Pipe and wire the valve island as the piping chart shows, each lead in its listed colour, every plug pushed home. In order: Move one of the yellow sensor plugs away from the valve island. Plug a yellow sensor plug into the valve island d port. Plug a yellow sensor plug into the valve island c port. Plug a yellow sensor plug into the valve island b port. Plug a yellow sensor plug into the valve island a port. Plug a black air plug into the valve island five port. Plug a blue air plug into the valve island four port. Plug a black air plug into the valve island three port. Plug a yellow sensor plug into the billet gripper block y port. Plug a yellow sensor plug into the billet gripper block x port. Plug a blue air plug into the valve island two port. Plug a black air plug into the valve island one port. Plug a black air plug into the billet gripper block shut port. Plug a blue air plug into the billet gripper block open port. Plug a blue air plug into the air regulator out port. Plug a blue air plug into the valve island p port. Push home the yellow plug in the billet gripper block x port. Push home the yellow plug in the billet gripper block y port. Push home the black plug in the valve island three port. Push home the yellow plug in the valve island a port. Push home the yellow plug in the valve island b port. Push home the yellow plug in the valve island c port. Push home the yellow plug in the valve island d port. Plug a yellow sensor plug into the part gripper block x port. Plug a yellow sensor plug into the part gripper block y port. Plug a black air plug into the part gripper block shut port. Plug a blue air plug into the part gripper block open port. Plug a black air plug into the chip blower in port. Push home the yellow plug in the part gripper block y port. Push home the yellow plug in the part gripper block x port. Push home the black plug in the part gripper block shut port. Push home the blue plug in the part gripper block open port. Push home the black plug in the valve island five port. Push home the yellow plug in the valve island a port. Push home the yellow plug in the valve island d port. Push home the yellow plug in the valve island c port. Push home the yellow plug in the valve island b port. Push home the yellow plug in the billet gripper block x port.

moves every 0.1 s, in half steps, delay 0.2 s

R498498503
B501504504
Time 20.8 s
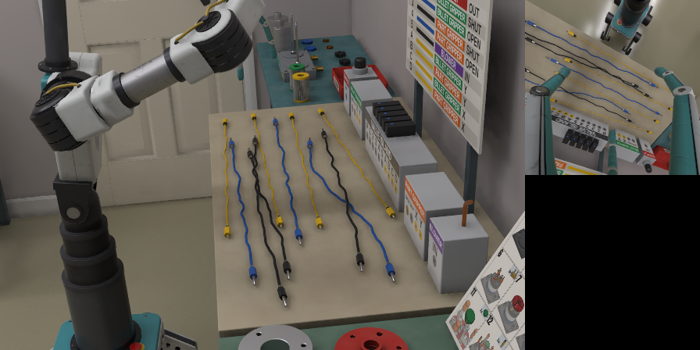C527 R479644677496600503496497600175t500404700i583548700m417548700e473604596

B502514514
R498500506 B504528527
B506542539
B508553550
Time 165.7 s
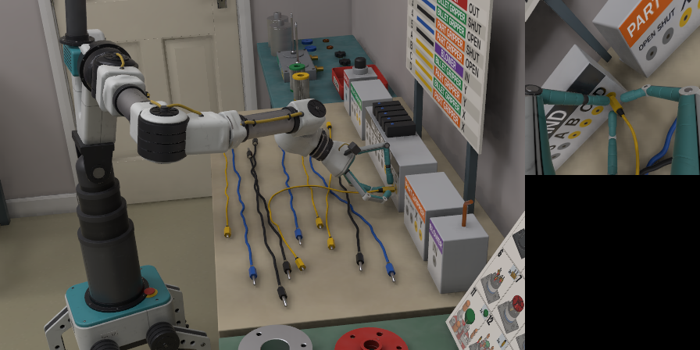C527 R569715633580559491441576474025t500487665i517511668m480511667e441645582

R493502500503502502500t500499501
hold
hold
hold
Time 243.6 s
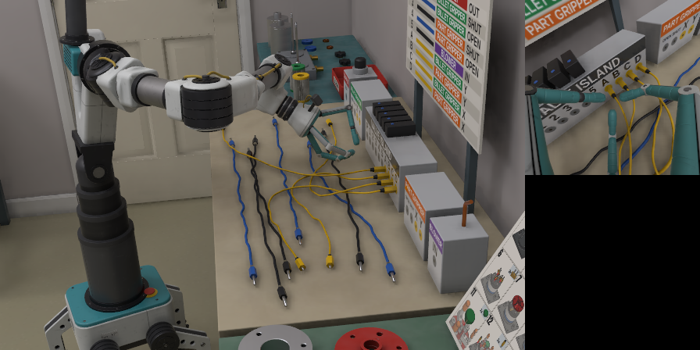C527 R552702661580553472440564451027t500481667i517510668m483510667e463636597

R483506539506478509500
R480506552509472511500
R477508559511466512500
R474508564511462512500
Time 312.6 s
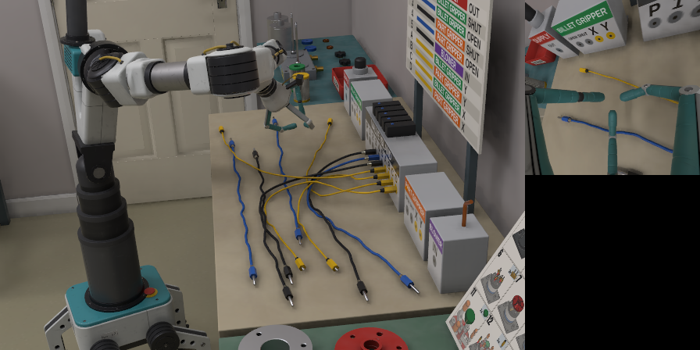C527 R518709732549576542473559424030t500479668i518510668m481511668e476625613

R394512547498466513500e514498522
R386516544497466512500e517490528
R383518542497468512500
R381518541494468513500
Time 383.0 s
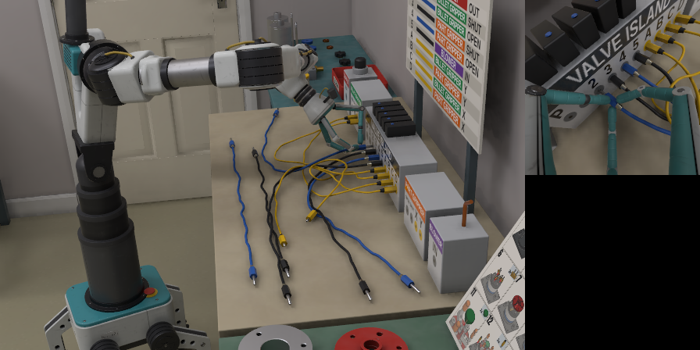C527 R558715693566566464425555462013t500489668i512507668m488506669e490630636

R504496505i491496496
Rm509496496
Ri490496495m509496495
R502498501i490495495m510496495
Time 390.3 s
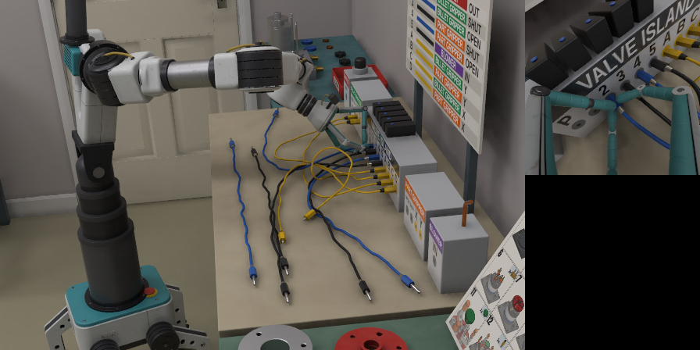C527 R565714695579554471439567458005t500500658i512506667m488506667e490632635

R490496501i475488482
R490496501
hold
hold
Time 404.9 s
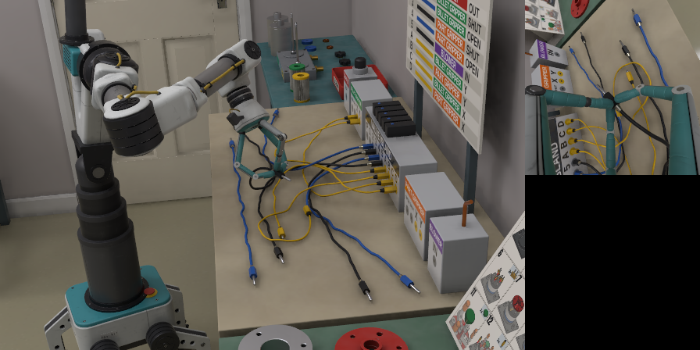C527 R502698622536581453446559560007t500495659i512504666m488503667e428638578

R554502596501458498500
R551504599500458500500t500501500
R553508605500458500500
R550512613500460500500
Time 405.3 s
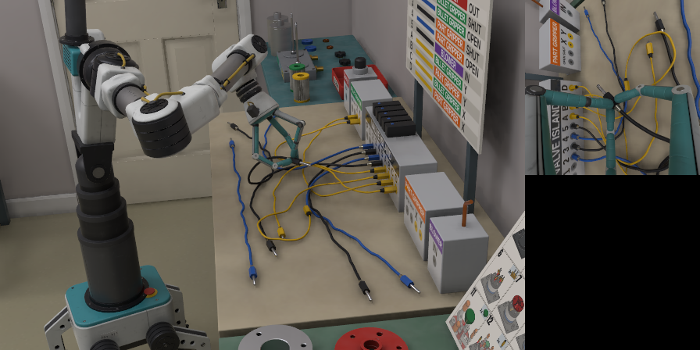C527 R513698640547580463433559545007t500495659i512504666m488503667e441641583

R549516617501462498500i488497493m512496492
R545518619499464497500e573524549
R545520617498464499500e570520554
R544520614497464498500
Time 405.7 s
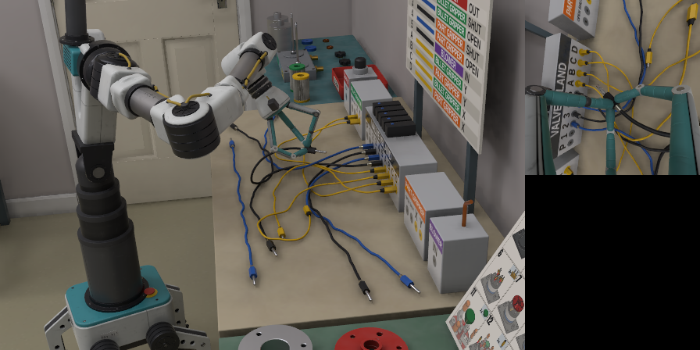C527 R523701660554581475424559528007t500495659i512504666m488503666e455646590

R544522607494466498500
R539522593488470499500m511496492
R533522580481476499500
R529522565472480498500
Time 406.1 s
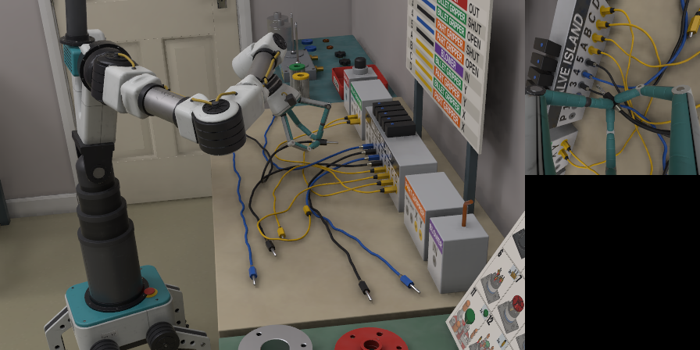C527 R532705681558580485420560509007t500495659i512504666m488503666e468650601

R527522554466484497500t500502499
R527520547462484496500
R526522544462486496500m512495492
R524522543462486496500i488496493e544506578
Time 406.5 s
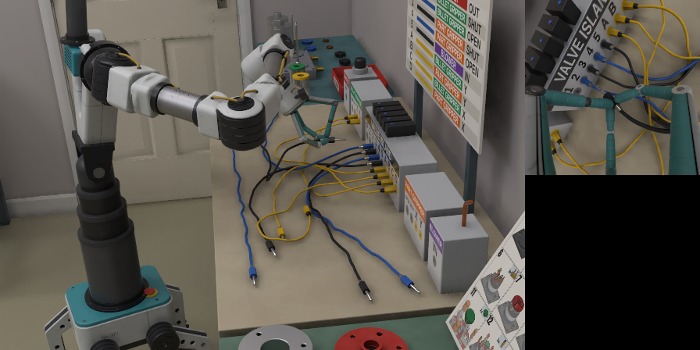C527 R538709692561577479421560490007t500495659i512504666m488503666e479654614

R527524539465488498500e539496574
R531524533471490497500e533482563
R537522524478492497500e524476550
R537520517487496498500e517478536
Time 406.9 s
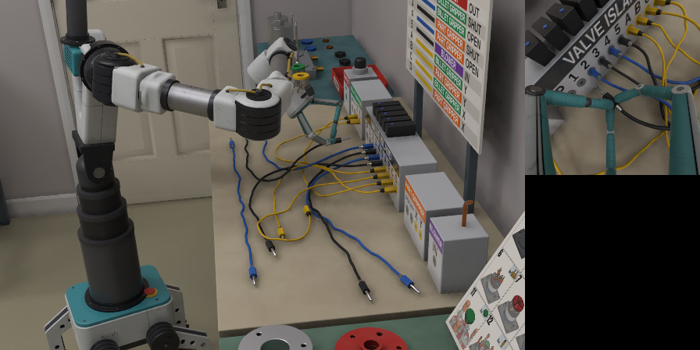C527 R543713698564570467423556470007t500496658i512503666m488503666e487656628

R535516512493498500500i487497493e510488521
R527512506
R518506502
R506502502m512495493
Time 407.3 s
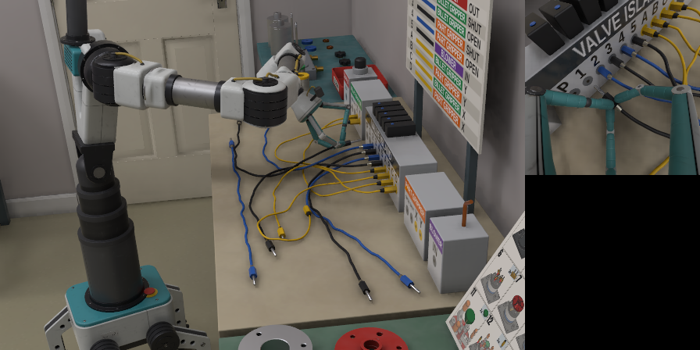C527 R550717701565566463424554463007t500496658i512503666m488502666e491652636

hold
hold
hold
Rt500501501m511495493
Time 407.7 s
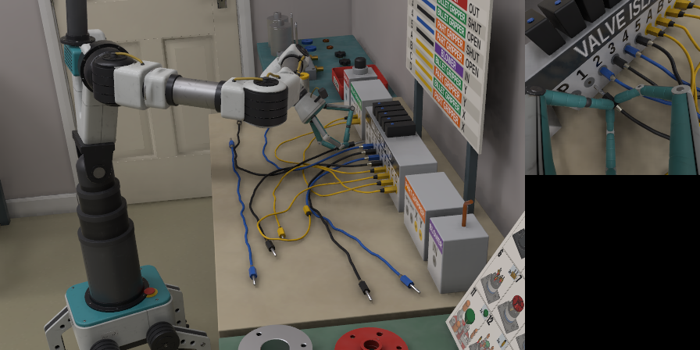C527 R552718701565566463424554463007t500496658i512503666m488502666e491652637

Ri488497493
hold
hold
R503498502
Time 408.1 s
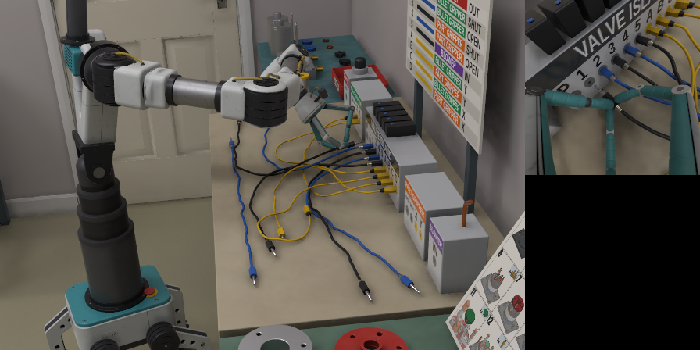C527 R552718701565566463424554463007t500496658i512504666m488502666e491652637

R508500503
R516502506
R517502507
R517500507
R517496504499498497500
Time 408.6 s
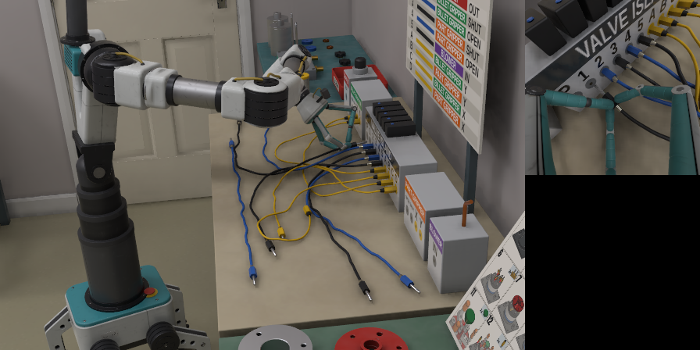C527 R554718701565566463424554463007t500496658i512504666m488502666e492653637

R512492503498496496500
R512490503497494493500t500500501
R509488504497492493500
R509486504496490492500
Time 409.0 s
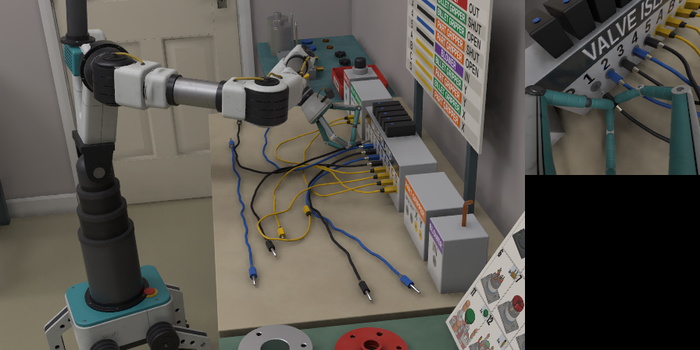C527 R557718702566565464425555462007t500496658i512504666m488502666e492653638

R511486502497492493500m511496493
R511490502497494493500
hold
Rm512496493
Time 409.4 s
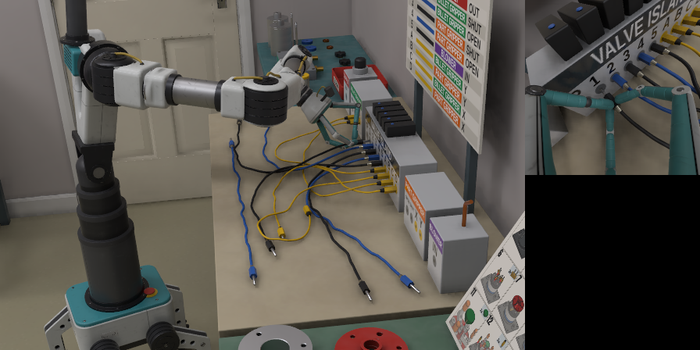C527 R558716703571562466430557457007t500496658i511505666m487502666e492652637

Rt500501500
R499496502
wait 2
R499496502501498498500i489495494
R499494502501496496500t500503499i487494492m515495491
R499494502501494491500t500506496i482491488m519492487
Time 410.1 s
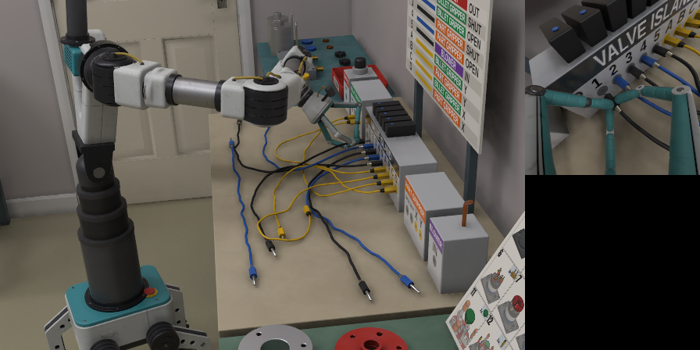C527 R559716703572561466431557456007t500496658i511504666m487502666e491652637

R501494503501494488500t500507495m520492486
R503494502499496490500i481491487
R506492502500496493500t500506497
R509492504t500504499i481490487
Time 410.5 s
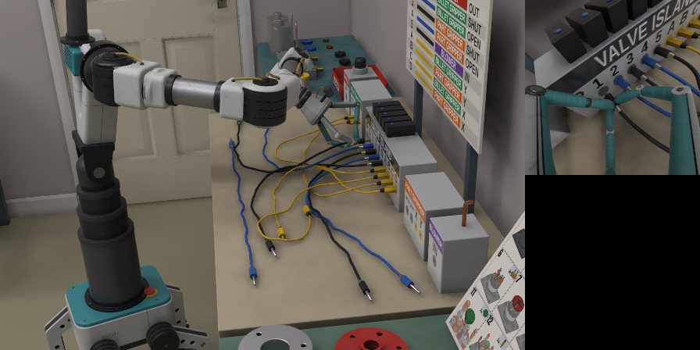C527 R560715703575558469435560454006t500497657i511504665m487502666e491652635

R512492503t500503500m521491486
R517494504
R519494503
R522492503t500502501
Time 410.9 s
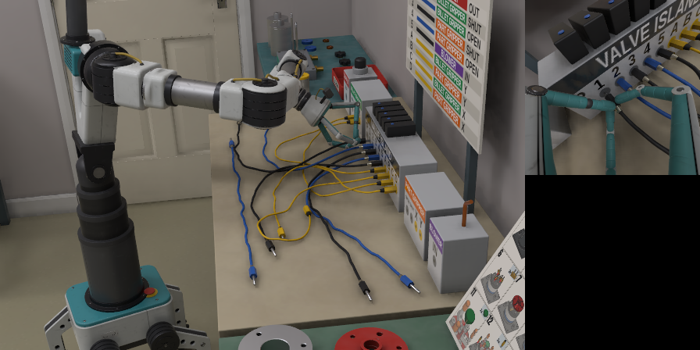C527 R561715703577556470437562453005t500498656i511505666m487503666e491652635

R524492504m521490485
R519492503i480490486
R517492504t500501502
hold
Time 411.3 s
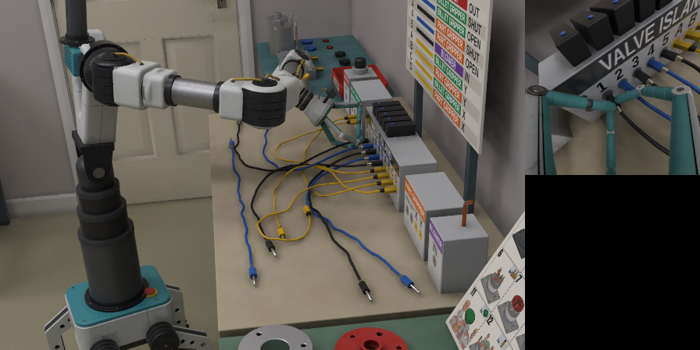C527 R563715704577556470437562453005t500499655i512505666m487503666e491652635

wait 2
R511492502t500500503
Rm522490484
R508494503
R503496502t500499503
R499496502i479490485
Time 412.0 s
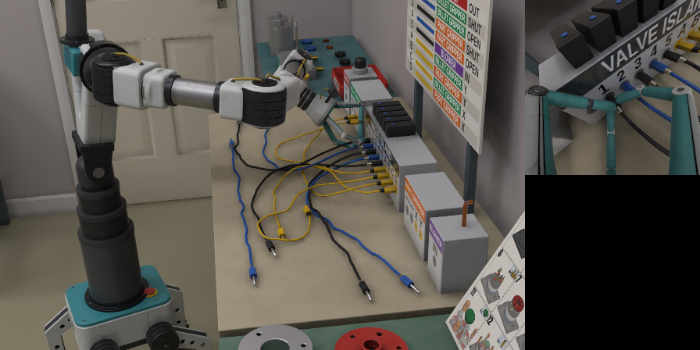C527 R564715704577556470437562453005t500500655i512505666m487504666e491652636

R494496501
R493496503
R492496502
hold
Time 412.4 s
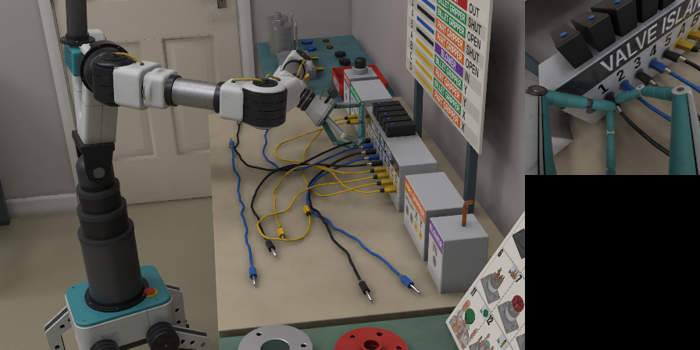C527 R564715704578556471437562453005t500499656i512504666m487503667e491653635

Rm523492483
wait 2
Rt500500503i480493485m522493483
Rt500499504i481494486m521494484
Rt500499502i490496494m511497493
R493494503t500500499i499500500m500499500
R483488503t500500499i501500500m499500500
R468480508t500499499i502501500m498501500
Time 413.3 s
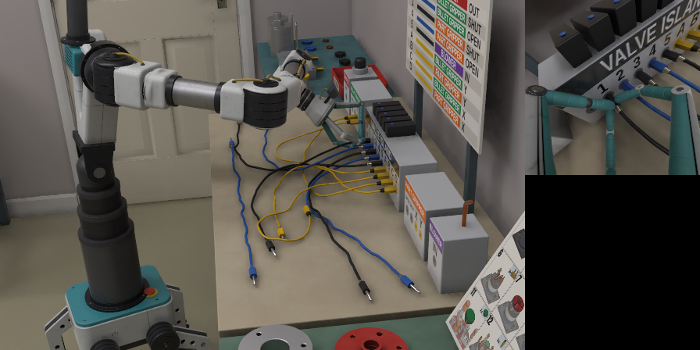C527 R564715704577556470437562453006t500497657i512504666m487502667e491653635

R450464510t500499500i500500499m500501499
R433448510t500493504i503503500m497504500e499478497
R431438507t500488507i504505500m496506500e499472497
R439442505t500487508i504505501e500468500
